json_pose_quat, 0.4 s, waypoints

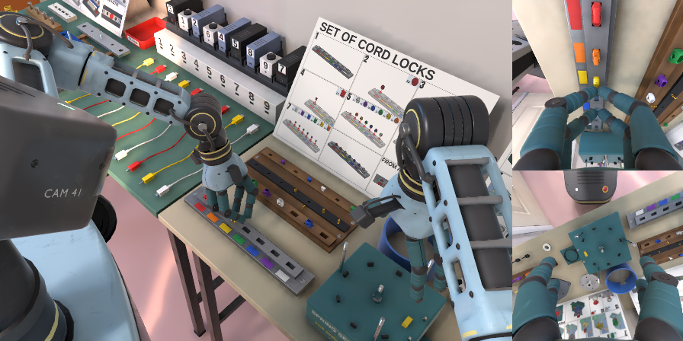R 472 56 248, 0 0 -100, 0 100 0, 112, tips 19 -66 131, 19 66 131, -19 66 131, -19 -66 131. L 340 348 56, 13 -31 -94, 93 37 0, 0, tips 18 8 130, 19 -7 131, -19 -8 131, -19 8 131. Base. Camera 158 -196 791, 26 63 -73, 92 -40 -2
{"right": {"position": [0.472, 0.056, 0.248], "rotation": [0.001, 0.000, -1.000, 0.001], "gripper": 0.112, "thumb": [0.019, -0.066, 0.131], "index": [0.019, 0.066, 0.131], "middle": [-0.019, 0.066, 0.131], "ring": [-0.019, -0.066, 0.131]}, "left": {"position": [0.340, 0.348, 0.056], "rotation": [0.142, 0.551, 0.817, -0.096], "gripper": 0.000, "thumb": [0.018, 0.008, 0.130], "index": [0.019, -0.007, 0.131], "middle": [-0.019, -0.008, 0.131], "ring": [-0.019, 0.008, 0.131]}, "base": [0.000, 0.000, 0.000]}

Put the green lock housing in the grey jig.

{"right": {"position": [0.471, 0.056, 0.249]}, "left": {"position": [0.398, 0.402, 0.061], "rotation": [0.143, 0.551, 0.817, -0.097], "gripper": 0.015, "thumb": [0.018, 0.016, 0.131], "index": [0.019, -0.016, 0.131], "middle": [-0.019, -0.015, 0.131], "ring": [-0.019, 0.016, 0.131]}}
